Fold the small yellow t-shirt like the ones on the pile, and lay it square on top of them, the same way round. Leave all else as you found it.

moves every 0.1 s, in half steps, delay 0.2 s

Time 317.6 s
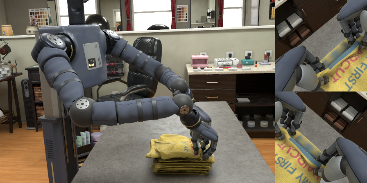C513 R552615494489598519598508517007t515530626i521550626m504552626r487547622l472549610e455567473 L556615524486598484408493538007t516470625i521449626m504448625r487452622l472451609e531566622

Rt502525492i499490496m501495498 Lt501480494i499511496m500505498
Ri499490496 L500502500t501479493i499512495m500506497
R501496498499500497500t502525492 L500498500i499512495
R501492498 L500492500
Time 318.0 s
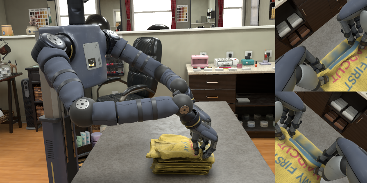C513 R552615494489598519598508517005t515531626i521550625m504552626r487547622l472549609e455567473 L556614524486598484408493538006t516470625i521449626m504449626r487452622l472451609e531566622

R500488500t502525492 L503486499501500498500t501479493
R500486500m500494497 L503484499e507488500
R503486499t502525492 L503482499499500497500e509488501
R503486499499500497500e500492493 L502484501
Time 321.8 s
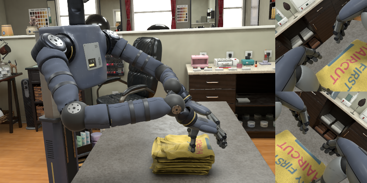C513 R557609494512598516597485517085t515496625i521597625m504596625r488598622l472598606e449569471 L560609523508598481408515537085t515504624i521403626m504403626r487403622l473404606e532565623

R507492500502500508500 L507492500501500510500
R508492498501500510500 L507490500501500510500
R508488498501500510500 L508490498501500510500
R507488500502500508500 L508488498502500508500
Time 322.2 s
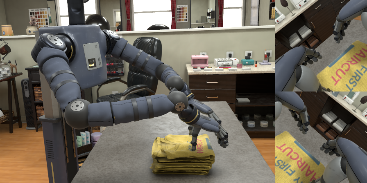C513 R558608494507598517598490517085t515496625i521597625m504596625r488598622l472598606e451568471 L561607523503598482408510537085t515504624i521403626m504403626r487403622l473406607e532564623

R504492501501500506500 L504492501501500506500
hold
hold
hold
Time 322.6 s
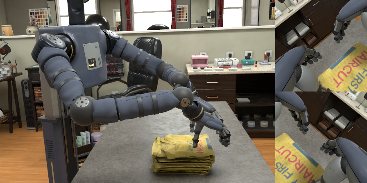C513 R559606494502598517599495517085t515496625i521597625m504596625r488598622l472598606e455566472 L562606523498598483407504538085t515504624i521403626m504403626r487403622l473406607e533562622

R501498498501500506500t500492499i500509499m500509500r500508500l500506497 L503500499501500506500t500508499i500491499m500491500r500491500l499494497
R501496498501500513500t500491499m500510500l500507496 L504498498502500511500t500509499m500490500r500490500
R503496499502500516500r500507499 L504498498502500516500l499494497
R503498499501500517500 L503498499501500517500l499494497e506488494
R503496499501500520500 L501498498501500520500i500499500l499494497
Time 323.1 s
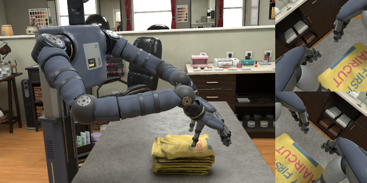C513 R559605493499598518599498516096t515491624i521603625m504602626r488603622l472601604e457564472 L562606523495598483407502538096t515509624i521398625m504398626r487397622l473405607e534561621

R502496497503500521500 L501498498501500520500l499494497
R504500498503500521500 L503500499502500523500l499495497
R504502498502500523500 L503502499502500523500
R503506499502500523500 L501506498504500524500
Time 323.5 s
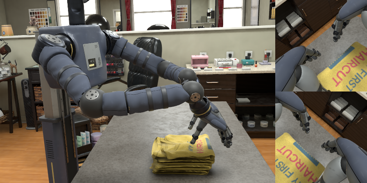C513 R559605493484597520598513517096t515488623i521606624m504606625r488607621l473603603e464560475 L562605522480597484408487537096t515512623i521394624m504394626r487393622l472399604e534559619

R498512499501500524500 L500512500504500524500
R497516501502500525500 L497516501504500524500
R497518501504500524500 L496518502502500523500
R497520501501500520500 L496520502501500520500
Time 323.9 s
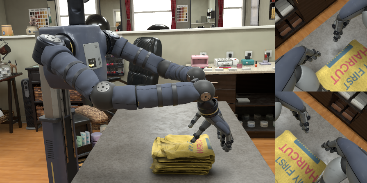C513 R558606493467592521594529517096t515488623i521606624m504606625r488607621l473603603e472556480 L562606522463592486412470537096t515512623i521394624m504394626r487393622l472399604e534559616

R497520501500500514500 L496520502502500516500
R497518501501500510500 L497520501502500511500
R497518501500500507500 L497520501
R500518500499500504500 L498518499499500504500
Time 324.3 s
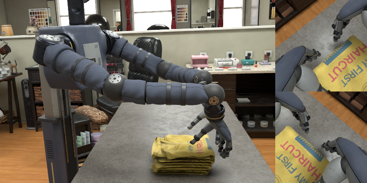C513 R557610493454586523589543518096t515488623i521606624m504606625r488607621l473603603e481551488 L561610523450586488417457537096t515512623i521394624m504394626r487393622l472399604e533559613

R499518502499500504500 L500516500499500504500
L502510501
hold
hold
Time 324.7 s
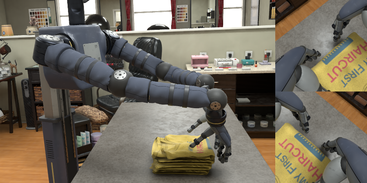C513 R557614493450583523587547518096t515488623i521606624m504606625r488607621l473603603e485549493 L560614523446584488419453537096t515512623i521394624m504394626r487393622l472399604e532561611

hold
R500500500
hold
hold
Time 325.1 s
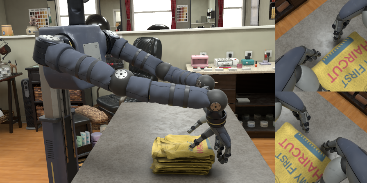C513 R557614493450583523586547518096t515488623i521606624m504606625r488607621l473603603e485549494 L560615523446584488419453537096t515512623i521394624m504394626r487393622l472399604e532561611

hold
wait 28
R497500501 L497500501
R494500501 L494500501
R491500499 L492500502
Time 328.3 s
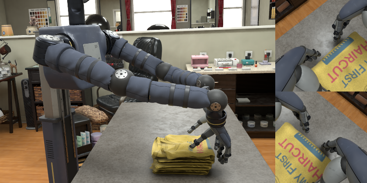C513 R557614493450583523586547518096t515488623i521606624m504606625r488607621l473603603e485549494 L560615523446584488419453537096t515512623i521394624m504394626r487393622l472397603e532561611

R489500498 L490500501
R490500501 L489500502
R489500502 L489500502
R488500504 L489500502
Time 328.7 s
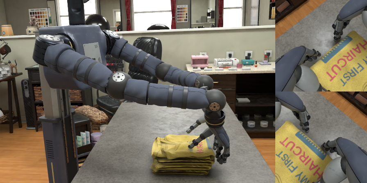C513 R555614493450583523586547518096t515488623i521606624m504606625r488607621l473603603e482551491 L559615523446584488419454537096t515512623i521394624m504394626r487393622l472397603e532561612

R489500502 L488500500
R489498502 L487498501
R489498502 L487496501
R489500502 L489498502
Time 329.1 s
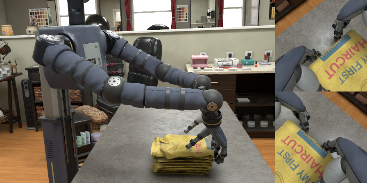C513 R553614494450584523587547517096t515488623i521606624m504606625r488607621l473603603e479554487 L557615523446584488419453536096t515512623i521394624m504394626r487393622l472397603e532562613

R489500502 L488498500
R490500501 L490498501
R493500500 L492498502
R493500500 L492500502
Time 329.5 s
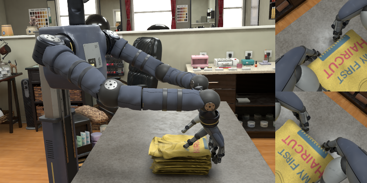C513 R551614494450584523587547518096t515488623i521606624m504606625r488607621l473603603e476556485 L554614523446584488419454537096t515512623i521394624m504394626r487393622l472397603e531563614

R493498500 L492500502e503496502
R494498501
hold
hold
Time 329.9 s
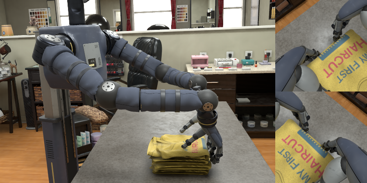C513 R550614494450583523586547518096t515488623i521606624m504606625r488607621l473603603e474557483 L552614523446584488419453536096t515512623i521394624m504393626r487393622l472397603e532563615

R500500500
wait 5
Ri500499500
hold
hold
hold
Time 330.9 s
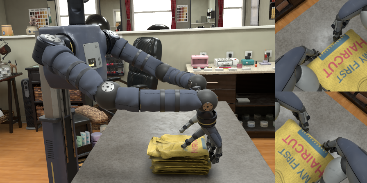C513 R549614494450583523586547518096t515488623i521606624m504606625r488607621l473603603e474557483 L552614523446584488419453536096t515512623i521394624m504393626r487393622l472397603e532563615

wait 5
R500498500
R508494498499500497500 L510494499501500498500
R516488498499500494500 L518486498501500496500
R516482498500500493500 L517480497499500494500
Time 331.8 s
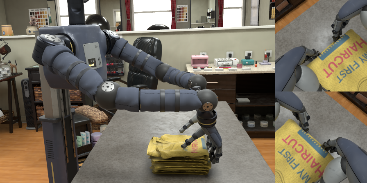C513 R549614494450583523586547518096t515488623i521606624m504606625r488607621l472603603e474557483 L552614523446584488419453537096t515512623i521394624m504393626r487393622l472397603e532563615

R508478498500500493500i500501500 L510478499500500493500
R501474498498500492500e484496477 L503472502499500490500
R496470499498500489500 L499468502498500489500
R496464502499500487500i500499500 L496462499498500489500
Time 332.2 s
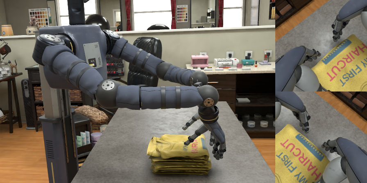C513 R552610494454586523589543517096t515488623i521606624m504606625r488607621l472603603e475556483 L556610523450586488417457536096t515512623i521394624m504393626r487393622l472397603e533561615

R496460502500500488500 L496460499499498487500
R497458501499500487500 L496460499499500487500
R496458499499500487500 L494462501499500487500
R493460500499500487500 L493462503499500487500
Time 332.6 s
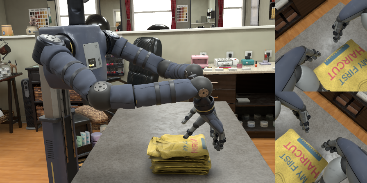C513 R552603494462590522592535517096t515488623i521605624m504606625r488607621l472603603e470556477 L555602523459590486413466536096t515512623i521394624m504393626r487393622l472397603e534559617

R490462501499500487500 L492462502499500487500
R483462503499500487500 L486462503499500487500
R478462505499500487500 L480462501499500487500e508482505
R473464504499500487500 L473464501499500487500
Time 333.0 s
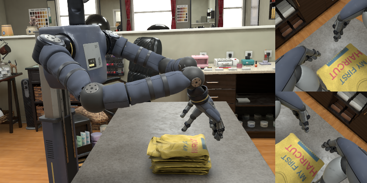C513 R551594494471594520595526516096t515488623i521606624m504606625r488607621l472603603e464556472 L554594523467593485411475537096t515512623i521394624m504393626r487393622l472397603e536556619

R469466504500500488500 L468464501499500487500
R465468503500498488500 L465468503499500487500
R465470503499498487500 L465468503499502487500
R467472502499500487500 L467472502500502488500
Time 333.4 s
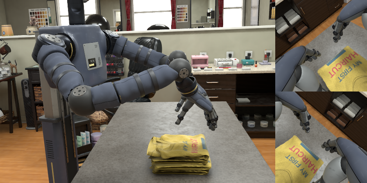C513 R545587495480596519597517516096t515488623i521606624m504606625r488607621l472603603e456556467 L549586524477596484408484537096t515512623i521394624m504393626r487393622l472397603e537553620

R467476502499500490500 L472474503500500488500
R468478501499500490500 L472478503499500490500
R468482501499500490500 L469480504499500490500
R469482504499500490500e462494482 L466484504499500490500
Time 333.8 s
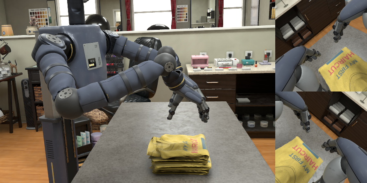C513 R538581495489598518598508517096t515488623i521606624m504606625r488607621l472603603e447557462 L542580524486598484407493537096t515512623i521394624m504393626r487393622l472397603e538552619

R471484505499500490500 L466484504499500490500
R472486503500500493500 L469486504498500492500
R472488503500500493500 L472488503498500492500
R473490504500500493500 L473490504500500493500
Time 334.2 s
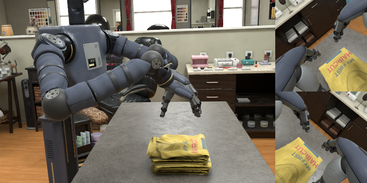C513 R532578496497598517599500516096t515488623i521606624m504606625r488607621l472603603e439556458 L536577525493598483407500537096t515512623i521394624m504393626r487393622l472397603e538551618

R475490505500500493500 L476492504502500494500
R485494505 L486494503e504492498
L494498501
hold
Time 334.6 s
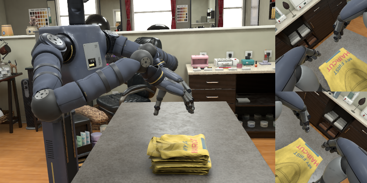C513 R527575496502598517599495516096t515488623i521606624m504606625r488607621l472603603e432556456 L531575526498599483407505537096t515512623i521394624m504393626r487393622l472397603e537551616

hold
hold
hold
R498498499 L500500500498500499500
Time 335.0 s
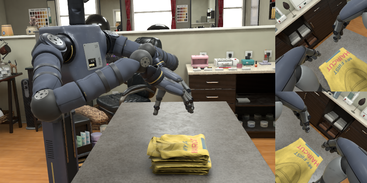C513 R527575497502598517599495516096t515488623i521606624m504606625r488607621l472603603e432556456 L531575526498599483407504537096t515512623i521394624m504393626r487393622l472397603e538550616

R499498497
hold
hold
hold
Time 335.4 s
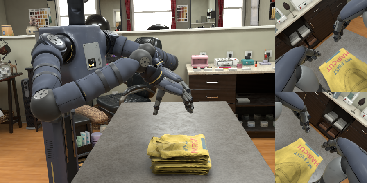C513 R527575496502598517599495516096t515488623i521606624m504606625r488607621l472603603e432556456 L530575526498598482407505537096t515512623i521394624m504393626r487393622l472397603e538550616

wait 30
R494506501499502497500t500506501i500496501m500498500r500497500l500498501 L492506504499500497500t500494502i500502501m500503500r501502500l500502501
R486514503497504493500t500517502i500484502m500489500r500488500l500491505 L486512507501498496500t500484501i500511501m500511499r501511500l500509504
R482518502498504492500t500517501i500484501m500488500r500487500l500490505 L483518508501496491500t500485501i500511501m500511500r500512500l500510505
R481518504498504492500t500513500i500488500m500488500r500488500l500490504 L481518507499494490500t500490500i500512500m500512500r500511500l500512503
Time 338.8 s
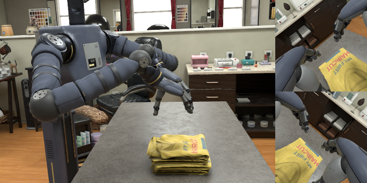C513 R527576496503598517599495516096t515489623i521604624m504606625r488606621l473602603e431556456 L530575526499598482407506537096t515511623i521394624m504394626r487394622l472398604e538551616

R479522503497506491500t500512500i500489500m500488500r500487500l500490502 L480522508499494490500t500490500i500511500m500512500r500511500l500512501
R481526504498506489500t500513500i500488500m500488500r500488500l500489501 L479524510499494490500t500488500i500512500m500512500r500511500l500513500
R482528502498506489500t500507500i500489500m500488500r500488500l500489500 L479526510500494488500t500488500i500512500m500512500r500511500l500505500
R482530502498506489500t500504500i500495500m500489500r500495500l500495500 L479528510500494488500t500496500i500507500r500508500
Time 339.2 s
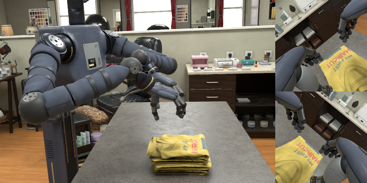C513 R522581497511598514599487512059t515511624i521583626m504587625r488586621l473586609e423557455 L526580528507598482406513533064t515492625i521413625m504413625r488412622l473418609e536553615

R480530501498506489500t500502500i500497500m500495500r500495500l500496500 L481530511500494488500t500497500i500502500m500501500r500507500l500501500
R479528503498506489500t500503500m500496500r500496500 L482530510502494487500t500500499i500503500m500503500r500503500l500502500e492510487
R483528503497504486500i500497500m500499500 L485530509500496486500t500501500i500501500m500501500r500504500l500502500e493508488
R486528503497502486500i500499500m500499500 L487530508499498487500t500494499i500504499m500503499r500502500
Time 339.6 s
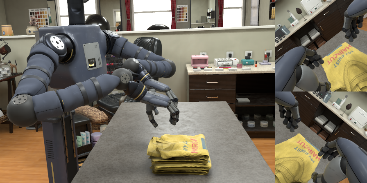C513 R519587497520597512598479508043t515518624i521575626m504576625r488577621l472578609e415559456 L522586530517597483407521529047t515484625i521422625m504421625r488422622l472422609e534557613

R486530500499500487500 L487530506499500487500t500497500i500502500m500503500
R487528498499500487500i500501500 L488528504499500487500t500496500i500503500m500502500
R488528500499500487500 L489528505500500488500t501491499i500506500m500503500
R490526501499500487500 L491526506499500490500t500501500i500501500m500501500
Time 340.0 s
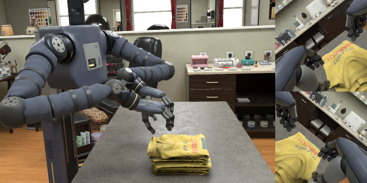C513 R516593497529595511595470507040t515519624i521573625m504575625r488575621l472577609e406560457 L520593532527595483409531527040t515480624i521425625m504425625r488425622l472423609e533559612

R493524500499500490500 L491522506499500490500i500498500
R494520501500500493500 L494520506498500492500
R497512501499500494500 L496512502499500494500
hold
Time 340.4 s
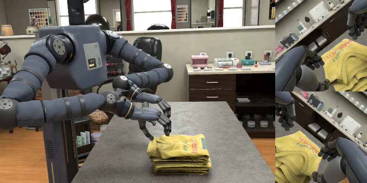C513 R514598497537592510592462507040t515519624i521574626m504575625r488575621l472577609e400562459 L518598533534592482411538527038t515480624i521427625m504426625r488425622l472423609e531562611

hold
hold
R501508498501500498500 L502506501499500497500
R501516498501500496500 L503514502499500494500
